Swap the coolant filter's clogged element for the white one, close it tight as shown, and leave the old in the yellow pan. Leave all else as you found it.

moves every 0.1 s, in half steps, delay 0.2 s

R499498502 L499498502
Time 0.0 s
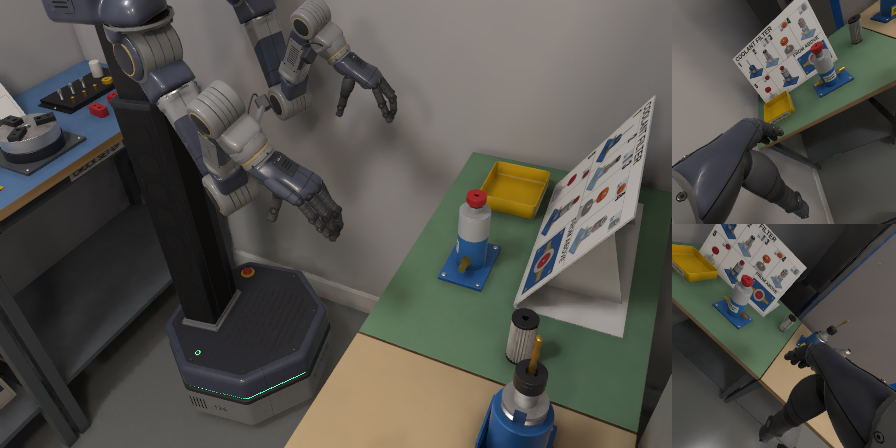C539 R479653441500600500596500470096t515488623i521606624m504606625r487607622l472604602e438664486 L507658543501600499404502530096t515512623i521394624m504394625r487393622l472396602e459670591

hold
Li501500500r500511501l500502501
R498498503 L498500503i502500500m501500500r500542494l502524507
Li502500500m502500500r502563467l506554496
Lr503549448l507560468
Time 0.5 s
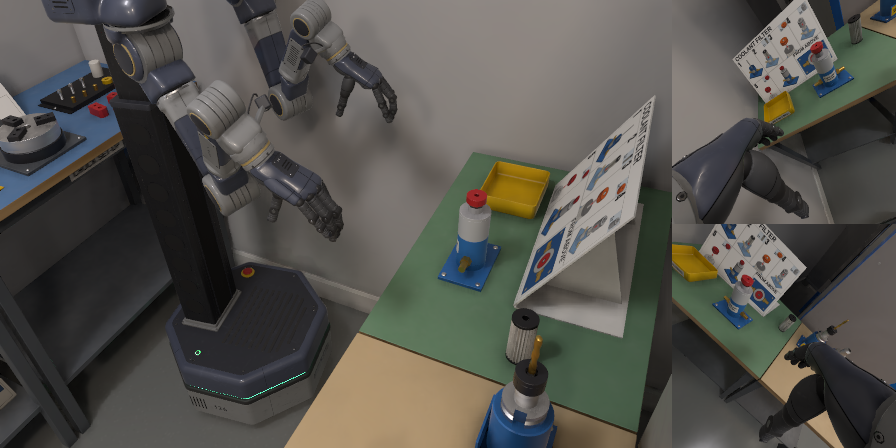C539 R479653441500600500596500470096t515488623i521606624m504606625r487607622l472604602e438664486 L507658542501600499404501530096t515512623i522395624m504394625r487402622l472398604e460670591

Lr502521458l505536455
Ll501510466
hold
Lr500500498l500498495
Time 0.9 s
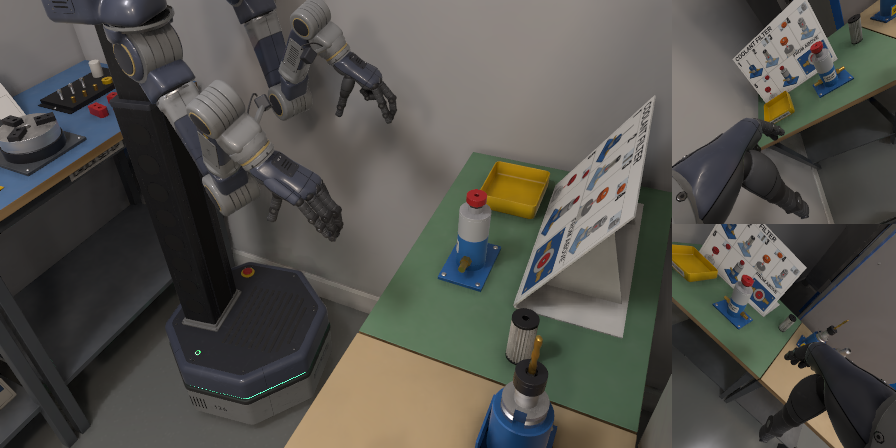C539 R479652441500600500596500470096t515488623i521606624m504606625r487607622l472604602e438664486 L507658543501600499404501530096t515512623i523394624m506394625r490461571l479462566e459670591

R499494502 L499494502r500500498l500499497
R499482502e500484500 L499482502r500500498l501500498e500484500
R498466503e499466502 L500466503r500500498e499466502
R498454503e500456500 L499454504e500456500
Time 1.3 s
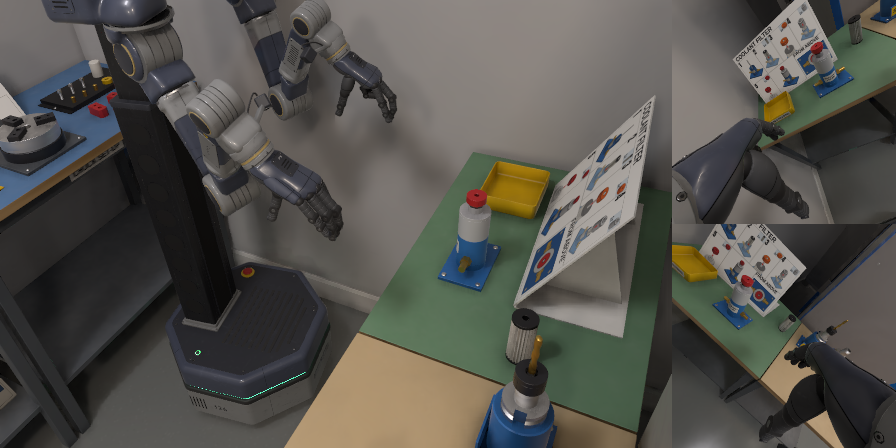C539 R479651441500600500596500470096t515488623i521606624m504606625r487607622l472604602e438662485 L507656542501600499404501530096t515512623i523394624m506394625r490461568l478461560e460669590

R498446503e506452495 L498448503e506454495
R499448504e506454495 L498450503r500499499e506456495
R500458503e500460500 L499458502e501460498
R499460502e500460500 L499460502e500460500
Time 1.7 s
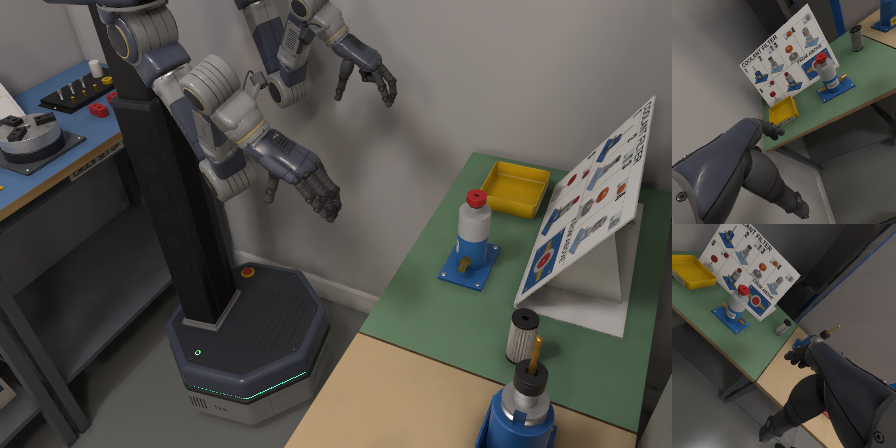C539 R479641441500600500596500470096t515488623i521606624m504606625r487607622l472604602e439655485 L507647542501600499404502530096t515512623i523394624m506394625r490461567l479461560e460661590

R498458503e502460501 L498460503e500460500
R498458503e502460501 L498460503e502460501
R498462503e499462502 L498464503e498462503
R499474502e493468507 L498474503e491468509
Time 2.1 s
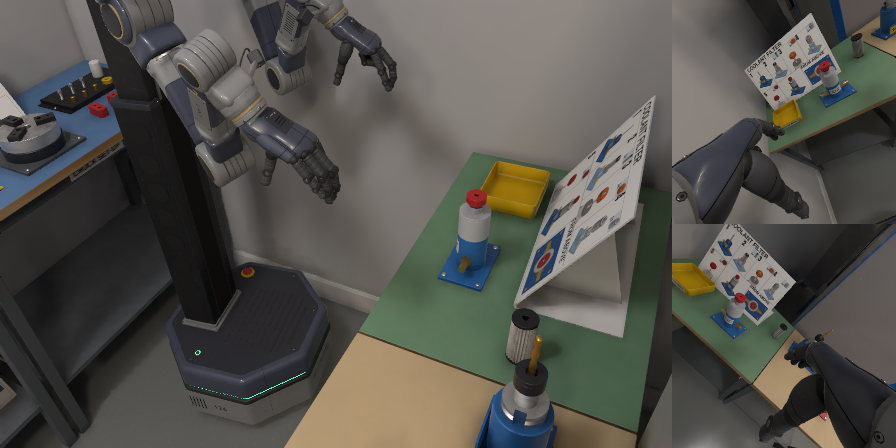C539 R479631441500600500596500470096t515488623i521606624m504606625r487607622l472604602e439643485 L507637542501600499404501530096t515512623i523394624m506394625r490460566l479461560e461649590

R499488502
hold
hold
hold
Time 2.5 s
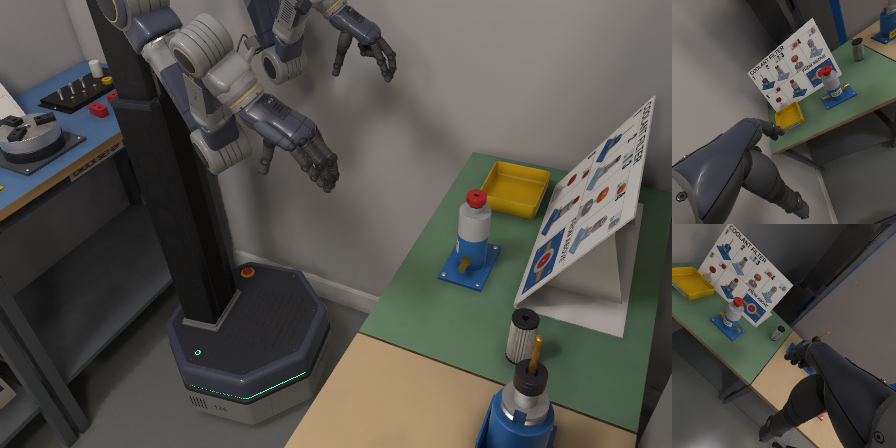C539 R479628441500600500596500470096t515488623i521606624m504606625r487607622l472604602e438639486 L507634543501600499404501530096t515512623i523394624m506394625r490460566l479461560e459645591

hold
B501499499
B506496492
B514490479
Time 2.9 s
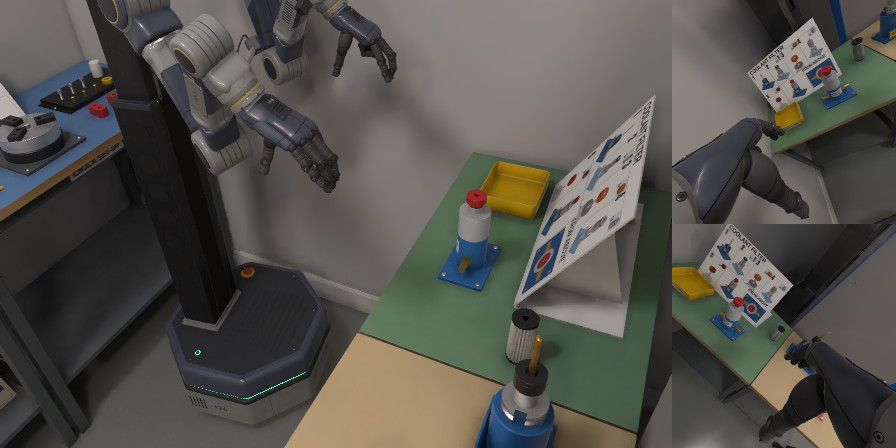C539 R479628441500600500596500470096t515488623i521606624m504606625r487607622l472604602e438639486 L507634542501600499404501530096t515512623i523394624m506394625r490460566l479461560e459645591

L502500497 B523483465
B531477452
B537472442
B541467435
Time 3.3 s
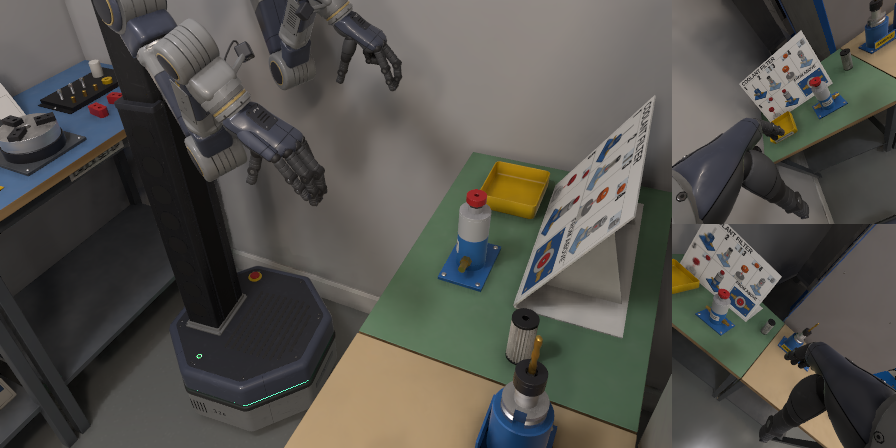C539 R472627425500600500592500461096t515488623i521606624m504606625r487607622l472604602e436639473 L510633524501600498408502539096t515512623i523394624m506394625r490460566l479461560e468645575

R496500499 B544465431
B545464429
B544465430
B541467435
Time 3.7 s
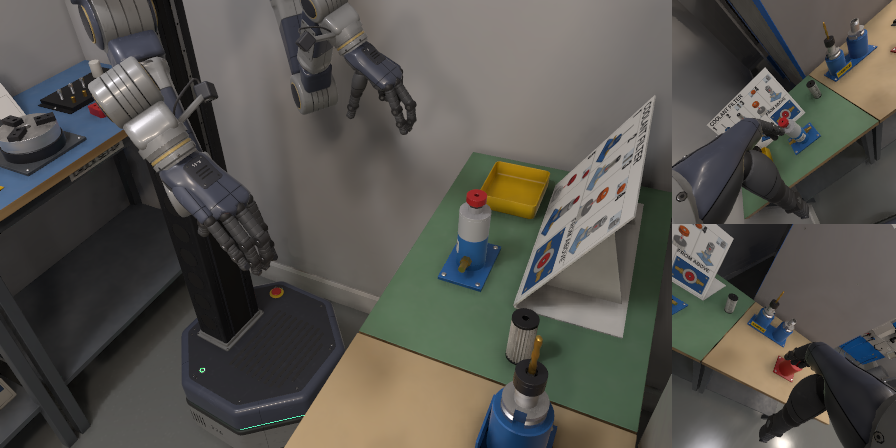C539 R453628392500600500582500442096t515488623i521606624m504606625r487607622l472604602e428639447 L512634480501600499418501558096t515512623i523394624m506394625r490460566l479461560e481645540

B537471442
B531476451
B524482462
B516489476
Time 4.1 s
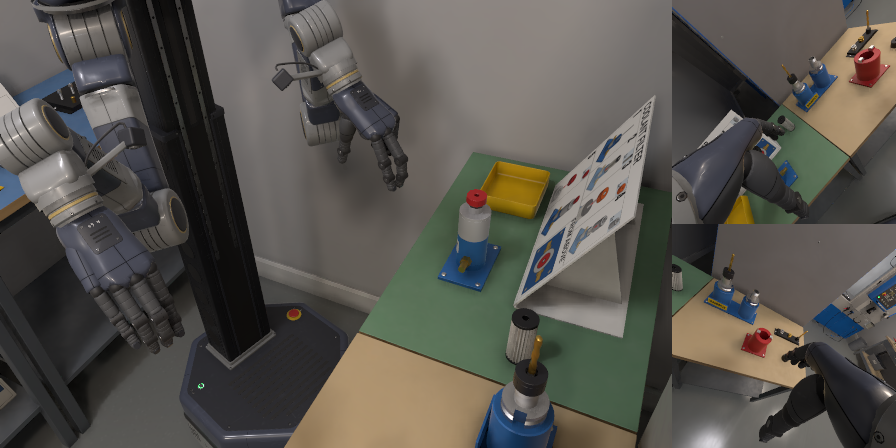C539 R431628367500600501570500428096t515488623i521606624m504606625r487607622l472604602e417639426 L504634443501600499430501572096t515512623i523394624m506394625r490460566l479461560e486645509

B507496490
hold
hold
hold
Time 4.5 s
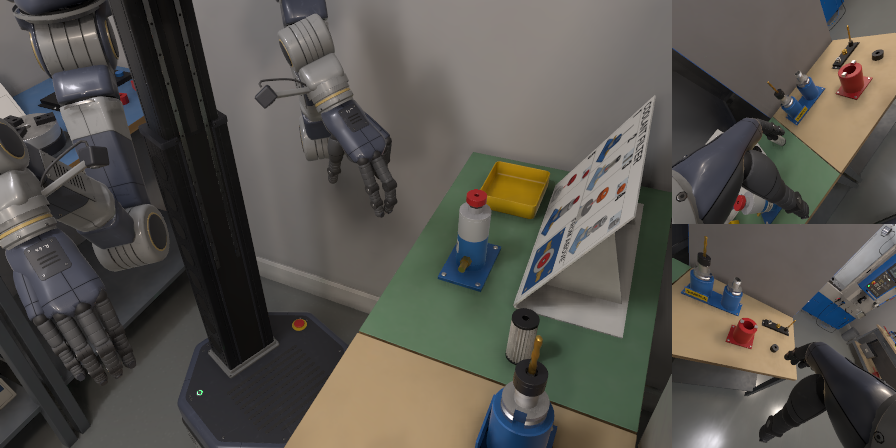C539 R425628363500600500567500425096t515488623i521606624m504606625r487607622l472604602e414639422 L502633435501600499433501575096t515512623i523394624m506394625r490460566l479461560e486645501

hold
hold
hold
hold
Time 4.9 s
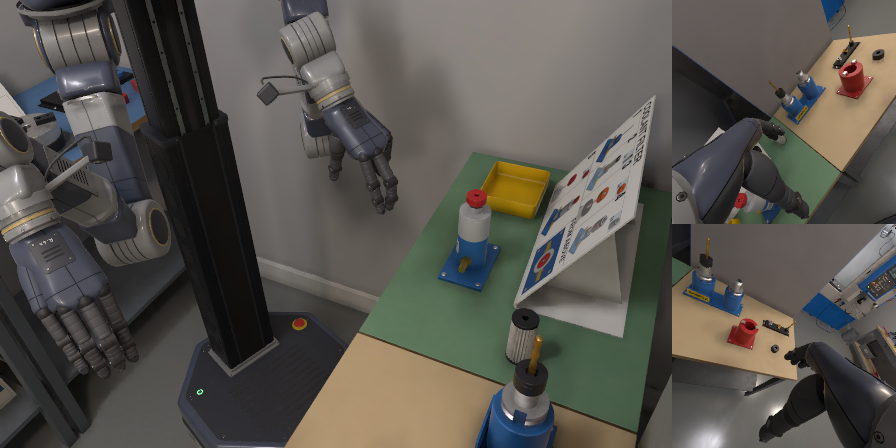C539 R426628363500600500567500425096t515488623i521606624m504606625r487607622l472604602e414639422 L502634435501600499433501575096t515512623i523394624m506394625r490460566l479461560e486645501

hold
hold
L518504515500516500500t500497501i500506501m500503500
L538510527500532500500t500495501m500505500
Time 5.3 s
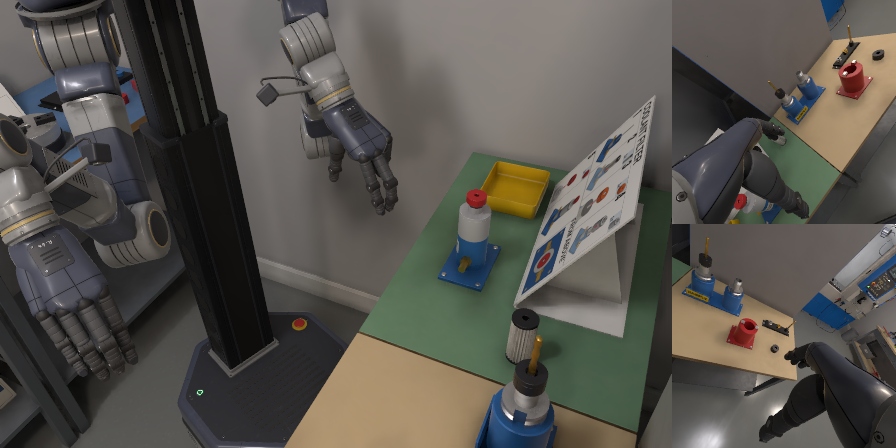C539 R426628363500600500567500425096t515488623i521606624m504606625r487607622l472604602e414639422 L502633435501600498433502575096t515512623i523394624m506394625r490460566l479461560e486645501

L549514535500536500500m500505500
L554514538499536502500t500497501i500502500
L556514539499536502500i501500500
L556514539498536499500t500499500
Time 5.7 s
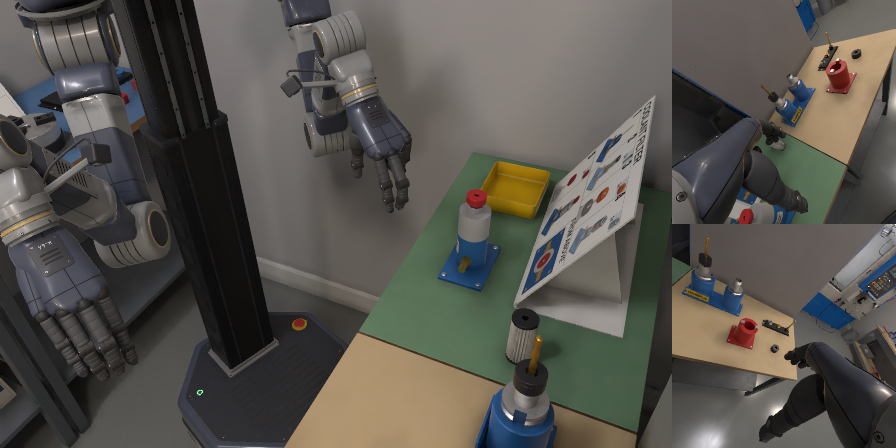C539 R426628363500600500567500425096t515488623i521606624m504606625r487607622l472604602e414639422 L510636441500600499452501588093t515507624i523401625m506399625r490460566l479461560e488647507

L557516540498536499500i500499500
L560516540500534500500
L558518539500534500500
L554520538500536500500
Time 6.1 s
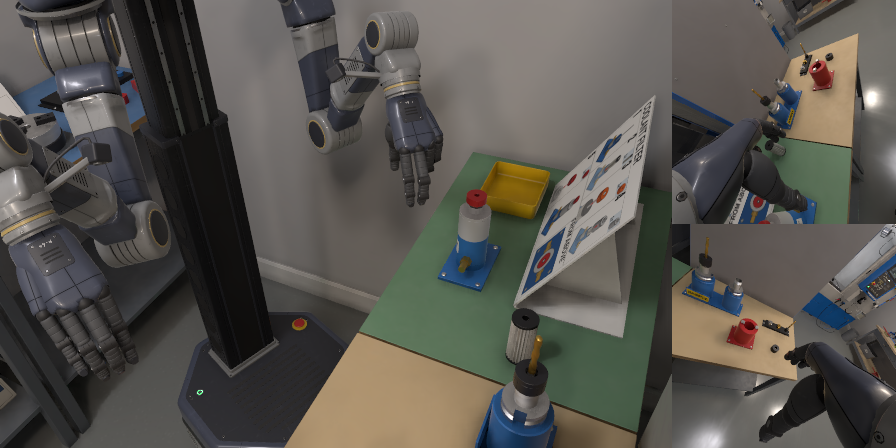C539 R426628363500600500567500425096t515488623i521606624m504606625r487607622l472604602e414639422 L525640450499600498481502598091t515506624i524400625m506399625r490460566l479461560e492649513

L552520537500536500500
L552520537501536498500
L553518535501536498500
L555520534500536500500
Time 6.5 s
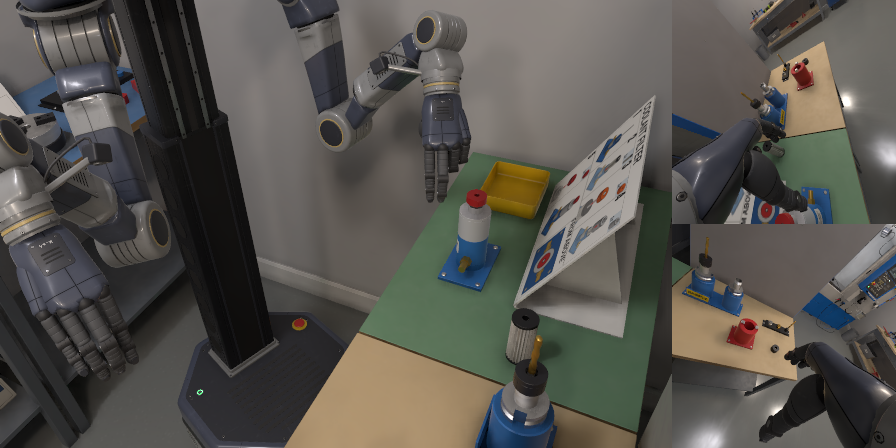C539 R426628363500600500567500425096t515488623i521606624m504606625r487607622l472604602e414639422 L537645458499600498509502600091t515506624i523400625m506399625r490460566l479461560e497647512

L552522534500536500500e547486509
L550522537500536500500e557486533
L548524536500536500500e559484544
L546528532500534500500e554482541
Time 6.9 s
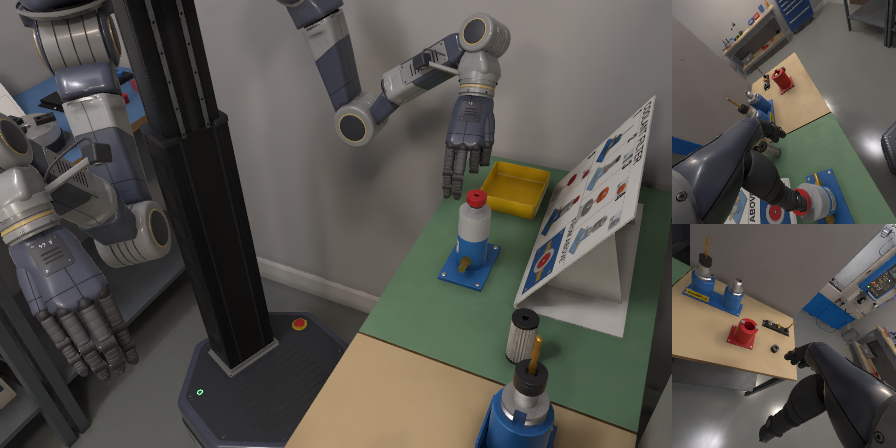C539 R426628363500600500567500425096t515488623i521606624m504606625r487607622l472604602e414639422 L549649466498600499536502593091t515506624i523400625m506399625r490460566l479461560e508644515

L536530525500528500500e540486533
L522528518498520499500e524490524
L509516509e510496514
hold
